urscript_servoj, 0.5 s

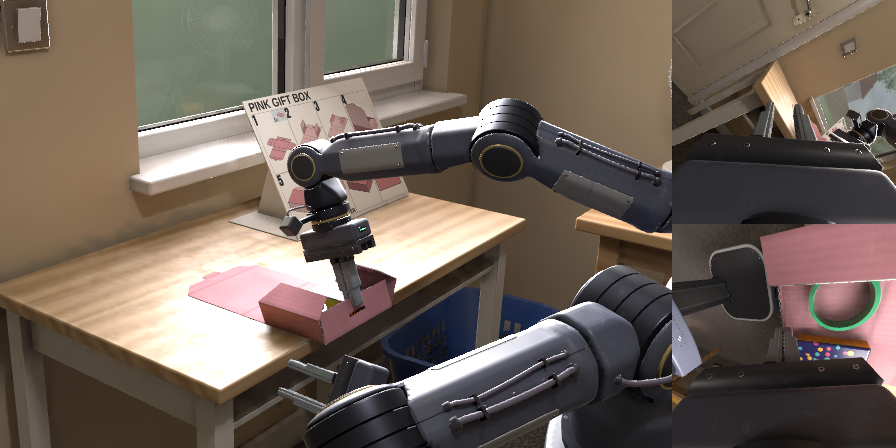R joints -33 81 -47 38 32 97 -80, 558 2 45, -37 0 -93, 93 0 -37, 1. L joints 69 76 36 132 -46 -76 -1, 473 255 36, 100 0 0, 0 -51 86, 27. Torso joints 426. Base. Camera -176 1061 609, 56 -76 -32, -80 -60 3
servoj([-0.5681, 1.4088, -0.8195, 0.6630, 0.5573, 1.6976, -1.4036]) # right
rq_move(253) # right
servoj([1.2129, 1.3278, 0.6350, 2.3027, -0.8105, -1.3302, -0.0217]) # left
rq_move(192) # left
set_torso([0.426])
set_base([0.000, 0.000, 0.0000])

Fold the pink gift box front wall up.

servoj([-0.5540, 1.4184, -0.8082, 0.6379, 0.5545, 1.7213, -1.3904]) # right
rq_move(247) # right
servoj([1.2964, 1.3697, 0.6953, 2.2983, -0.8376, -1.2518, 0.2037]) # left
set_torso([0.423])
